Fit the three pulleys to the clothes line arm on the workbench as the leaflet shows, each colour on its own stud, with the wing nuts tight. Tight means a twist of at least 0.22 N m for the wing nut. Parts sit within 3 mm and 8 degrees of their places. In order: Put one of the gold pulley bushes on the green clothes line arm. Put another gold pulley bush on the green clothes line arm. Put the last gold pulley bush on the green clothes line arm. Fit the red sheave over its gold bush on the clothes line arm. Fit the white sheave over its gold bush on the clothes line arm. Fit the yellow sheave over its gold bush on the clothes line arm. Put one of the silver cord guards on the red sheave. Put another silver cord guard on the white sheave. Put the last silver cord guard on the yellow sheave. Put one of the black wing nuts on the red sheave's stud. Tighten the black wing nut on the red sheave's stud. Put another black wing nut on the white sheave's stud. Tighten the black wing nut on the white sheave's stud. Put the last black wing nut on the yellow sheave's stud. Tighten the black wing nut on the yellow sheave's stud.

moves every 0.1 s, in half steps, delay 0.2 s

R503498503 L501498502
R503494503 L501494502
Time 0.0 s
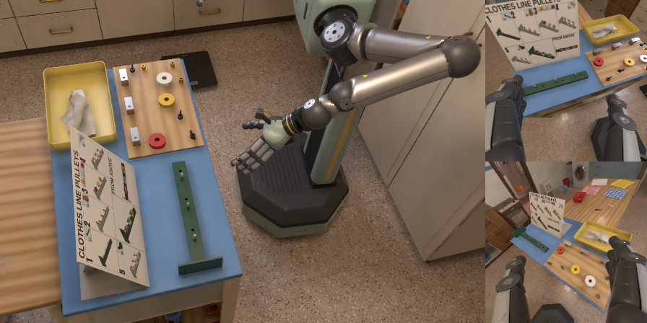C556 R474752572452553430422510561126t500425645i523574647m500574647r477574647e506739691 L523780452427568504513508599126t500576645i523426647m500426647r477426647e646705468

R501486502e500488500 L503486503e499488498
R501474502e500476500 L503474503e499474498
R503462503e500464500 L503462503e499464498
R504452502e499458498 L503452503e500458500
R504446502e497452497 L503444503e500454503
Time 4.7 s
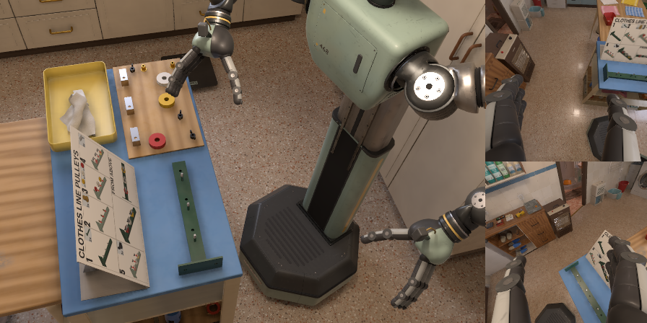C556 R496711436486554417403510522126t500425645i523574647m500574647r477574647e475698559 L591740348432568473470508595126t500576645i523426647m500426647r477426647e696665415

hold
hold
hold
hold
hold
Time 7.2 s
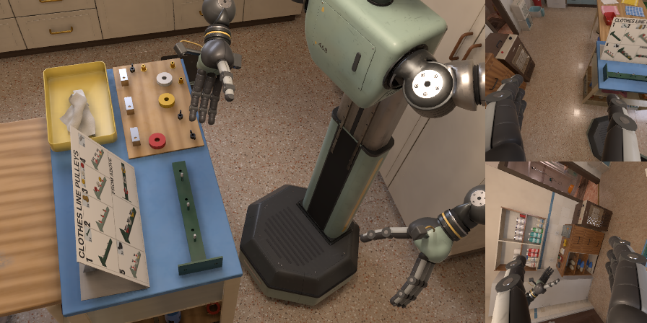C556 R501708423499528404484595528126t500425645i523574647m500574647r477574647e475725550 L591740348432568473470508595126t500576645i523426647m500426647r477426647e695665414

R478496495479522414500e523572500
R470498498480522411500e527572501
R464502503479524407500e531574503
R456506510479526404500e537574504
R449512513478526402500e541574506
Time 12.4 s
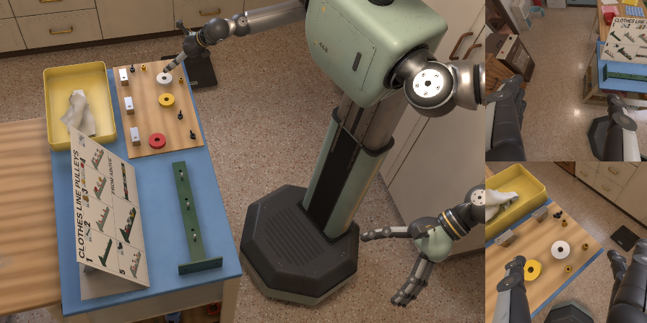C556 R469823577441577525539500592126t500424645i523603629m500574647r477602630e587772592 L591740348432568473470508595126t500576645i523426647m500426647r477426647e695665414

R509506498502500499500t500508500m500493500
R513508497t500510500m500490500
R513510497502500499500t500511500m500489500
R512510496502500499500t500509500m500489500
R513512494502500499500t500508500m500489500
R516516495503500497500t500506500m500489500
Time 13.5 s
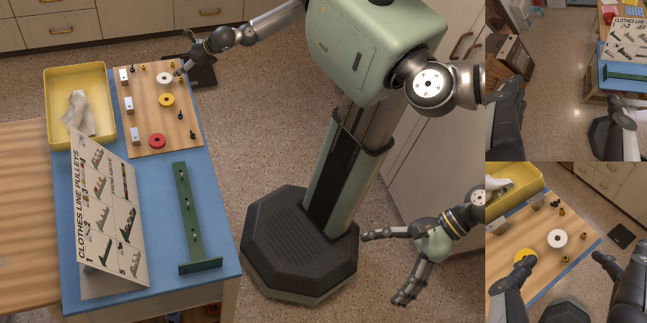C556 R477830574443578527538495593081t500446645i523603629m500544646r477603629e587767598 L591740348432568473470508595126t500576645i523426647m500426647r477426647e695665414

R504524499t500509500m500488500e493502501
R502524499t500509500m500488500
R500522500t500509500m500494500
R501522502t500509500m500495500
R500518500t500510500m500496500
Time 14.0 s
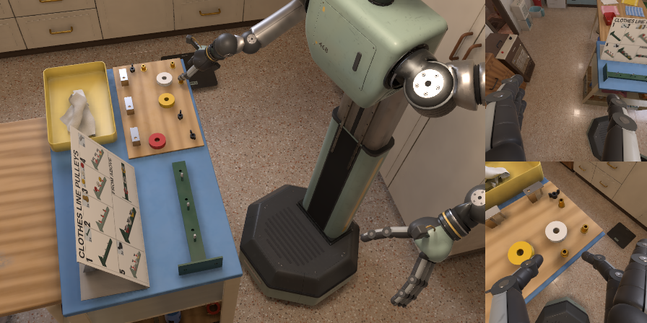C556 R478837574443578528538495592054t500457645i523603629m500528647r477603629e586768598 L591740348432568473470508595126t500576645i523426647m500426647r477426647e695665414

R500514500t500511500
R500514500t500512500
R501514502t500502499m500496499
R500508503t500501500m500499500
R498504501t500502500
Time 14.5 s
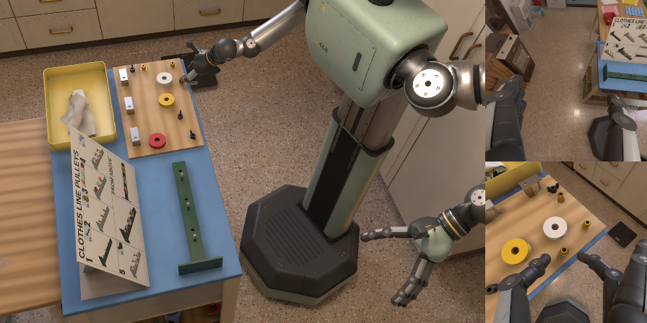C556 R478841573443578527538495593038t500469645i523603629m500525647r477603629e586769596 L591740348432568473469508595126t500576645i523426647m500426647r477426647e695665414

Rt500505500
R500500500
Rt500503499m500496499r500499501
R493506503t500501500m500501500r500499500
R482516507t500501500m500501500r500499500
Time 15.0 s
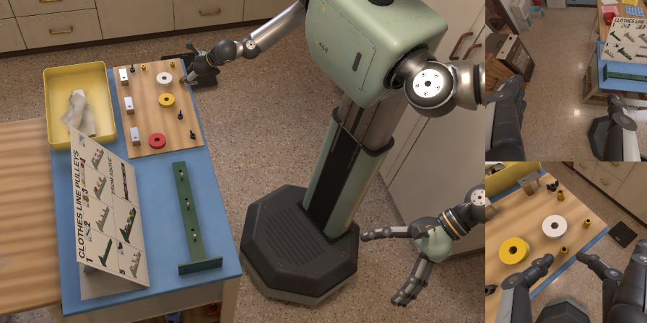C556 R478841573443578527538495593033t500473645i523603629m500523647r477603629e586769596 L591740348432568473469508595126t500576645i523426647m500426647r477426647e695665414

R476526509r500501499e479512494
R476534509t500501500e477512493
R484534505r500501500
R494530502m500499500
R498522501t500504500m500496500
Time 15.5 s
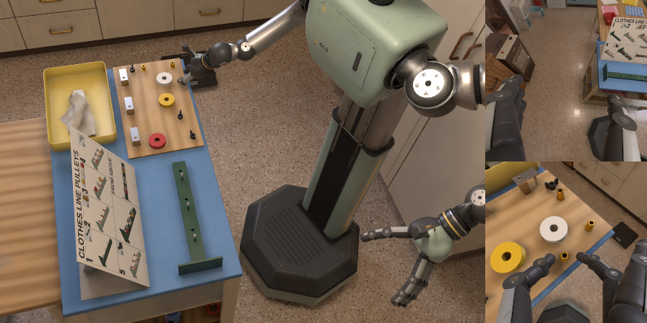C556 R473848575443578528538495592033t500474645i523603629m500524646r477603628e581772594 L591740348432568473470508595126t500576645i523426647m500426647r477426647e695665414

R501510502m500495500
Rt500504500
Rt500504500m500495500
Rt500504500m500495500
Rt500504500
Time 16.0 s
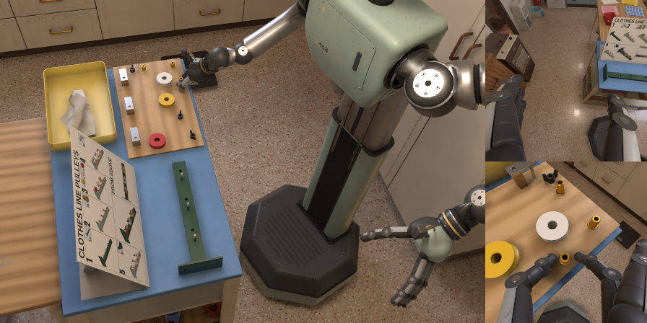C556 R473851575443578527538495593025t500477645i523603629m500519646r477603629e581773593 L591740348432568473470508595126t500576645i523426647m500426647r477426647e695665414

Rt500504500m500495500
Rt500504500m500495500
Rt500504500m500495500
Rt500504500m500495500
R500486500t500503499i500499500m500495498
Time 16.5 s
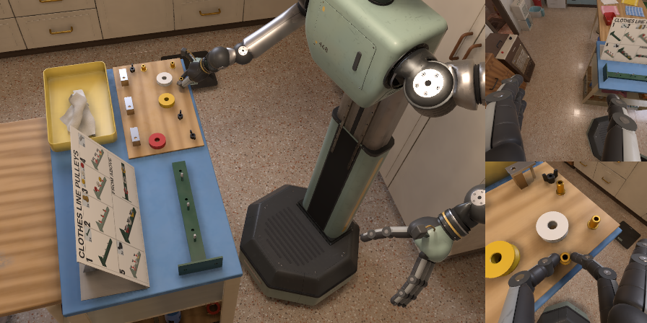C556 R473851575443578527538495593014t500482645i523603629m500513647r477603629e581773593 L591740348432568473470508595126t500576645i523426647m500426647r477426647e695665414

R500468500t500507497i500497503m500488494r500497503
R500442500t500511495i500494505m500482491r500493506e505484516
R500416497i500493506m500483492r500492506e508478522
R504418473500494500500t500512496i500493506r500493506e502480522
R509432441500484500500t500511496i500494505r500494505e491484520
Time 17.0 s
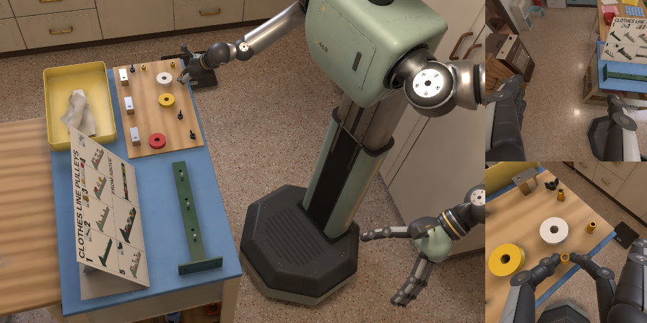C556 R473842575443578527538495593010t500484644i523598633m500511646r477599633e583770596 L591740348432568473469508595126t500576645i523426647m500426647r477426647e695665414

R512458416502476499500i500495504r500493504e474490519
R510484402502472499500e460502511
R511498396500470500500e456512502
R513502395500470500500e458520493
R513502395500470500500e461526480
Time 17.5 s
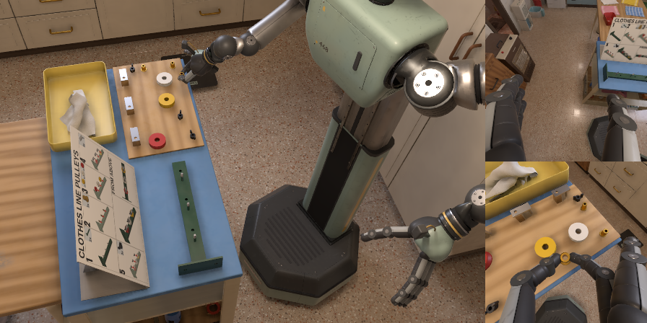C556 R476830552439578515517494598010t500484644i523589640m500511646r477585643e576769600 L591740348432568473469508595126t500576645i523426647m500426647r477426647e695665414

R514500396500470500500e466530471
R514500396500470500500e471532467
R515500395500470500500e473532463
R514500396500470500500e473532460
R513500395500470500500e473532457
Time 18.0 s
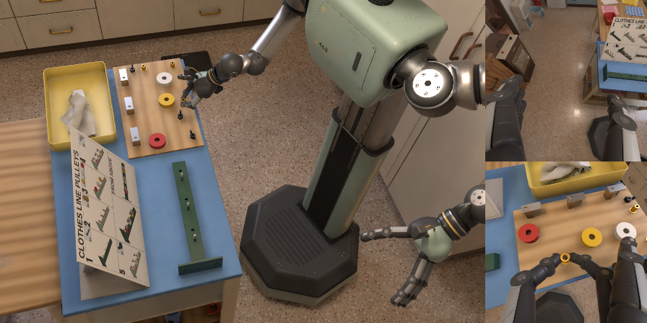C556 R479830523437578497488494599010t500484644i523588640m500511646r477583643e566777592 L591740348432568473469508595126t500576645i523426647m500426647r477426647e695665414

R513500395499470498500e474530455
R514500393499470498500e475528453
R514500393499470498500e475526453
R513500395500468500500
R512498397500470500500
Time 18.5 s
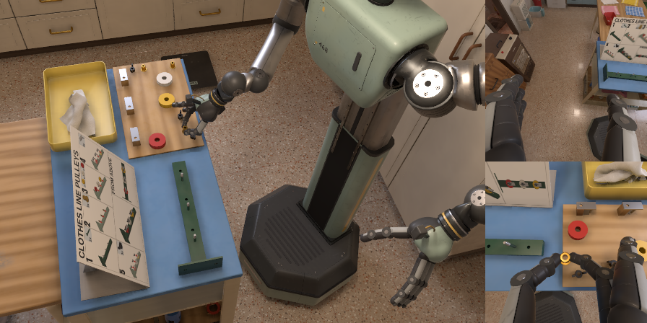C556 R482830493441578480461494592010t500484644i523588640m500511646r477583644e558785579 L591740348432568473469508595126t500576645i523426647m500426647r477426647e695665414

R513498395499470498500
R512500397499470498500e487518446
R514500399500470500500e489516445
R514498396499468498500e494518435
R512498397499470498500e500516430
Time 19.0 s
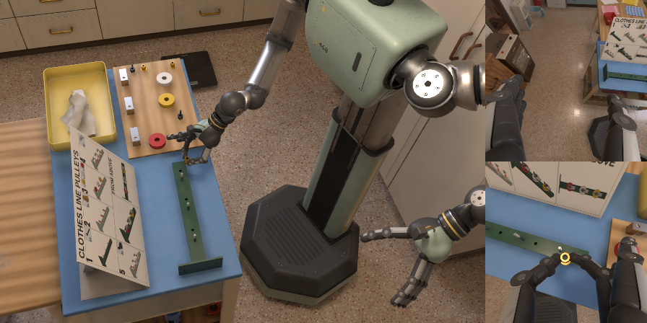C556 R485830467448578466439494579010t500484644i523588640m500511646r477583644e553791564 L591740348432568473469508595126t500576645i523426647m500426647r477426647e695665414

R512500397497470500500e502514423
R513500395497470500500e504510419
R512500397499470498500
R512498400500470500500
R512500403500470500500
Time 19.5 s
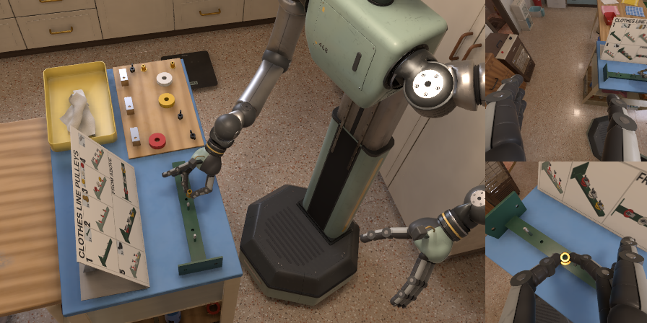C556 R488830437459578452419494559010t500484644i523588640m500511646r477583644e552794543 L591740348432568473469508595126t500576645i523426647m500426647r477426647e695665414

R509502413499470498500
R506512441499480498500
R505522468
R502520490
R501506502
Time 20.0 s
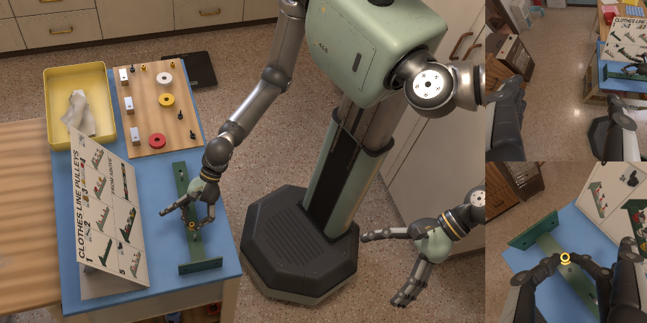C556 R490833414472578444408495539010t500484644i523588640m500511646r477583644e550793526 L591740348432568473469508595126t500576645i523426647m500426647r477426647e695665414

hold
hold
hold
hold
hold
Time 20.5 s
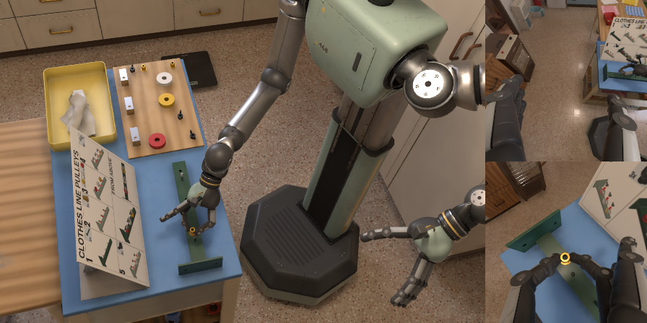C556 R490834413472578444408495539010t500484644i523588640m500511646r477583644e550793525 L591740348432568473469508595126t500576645i523426647m500426647r477426647e695665414

R501498504
hold
R501498504
hold
hold
R507502502497500500500
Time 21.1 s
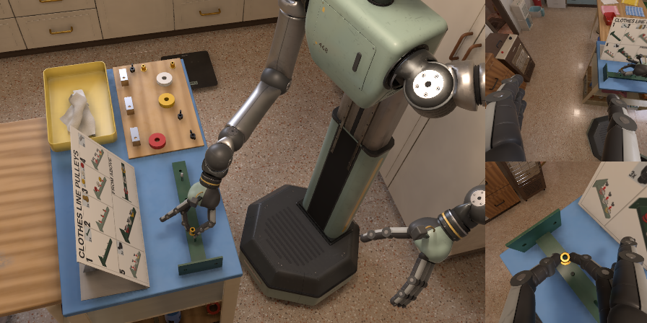C556 R490834414472578444408495539010t500484644i523588640m500511646r477583644e550793526 L591740348432568473470508595126t500576645i523426647m500426647r477426647e695665414

R513506500
R510510500497500500500
R501514502
R500516503
R500516503 L500498503
R500520503
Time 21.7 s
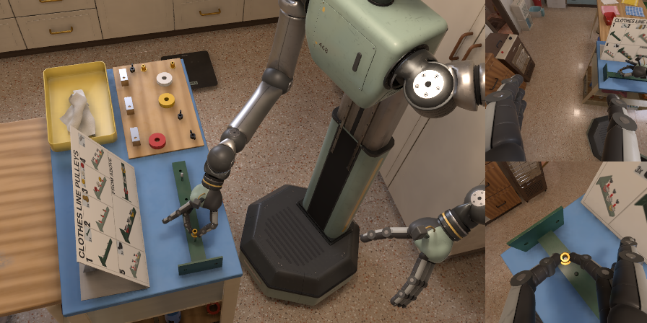C556 R492838413472577443408496539010t500484644i523588640m500511646r477583644e551793526 L591740348432568473469508595126t500576645i523426647m500426647r477426647e695665414

R501524504
R500524503
R501526504e491500502
R500522503
R500520503t500509497i500501500m500488495r500504497
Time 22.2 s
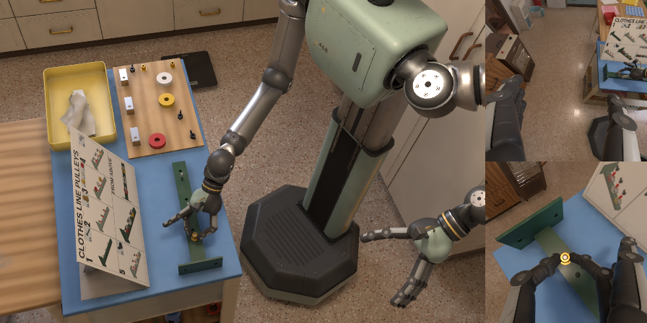C556 R492845413472577443408496539010t500484644i523588640m500511646r477583644e550793526 L591740348432568473469508595126t500576645i523426647m500426647r477426647e695665414

R500512503t500503499m500496499r500502499
R501506504t500499500m500501500r500501500
hold
R500500503t500499500m500501500
Rt500499500
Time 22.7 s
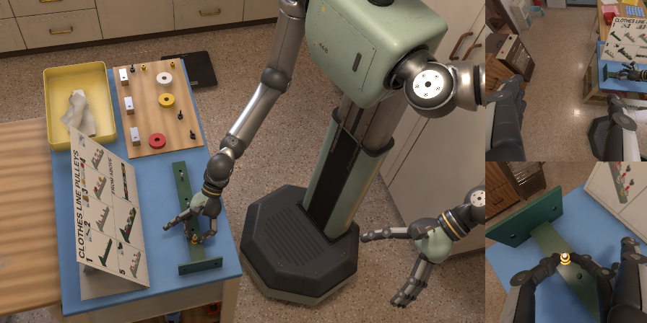C556 R492848413472577443408496539013t500483645i523588640m500513647r477583644e550793526 L591740348432568473469508595126t500576645i523426647m500426647r477426647e695665414

Rt500497500i500501500m500504500r500503498
Rt500492500i500506496m500508500r500508495
Rt500490500i500509493m500509500r500513491
Rt500490500i500508494r500513491
Rt500492500i500507494r500509493
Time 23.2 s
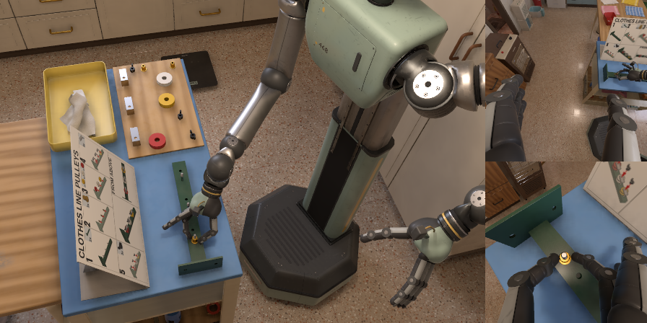C556 R492848413472577443408496539027t500476645i523595636m500520647r477593638e550793526 L591740348432568473470508595126t500576645i523426647m500426647r477426647e695665414

R501484502t500494500i500506495r500507494
R503466503r500505495
R500440510t500502500i500504496
R499418518t500505500r500503498
R495426545500508500500t500506500i500503497
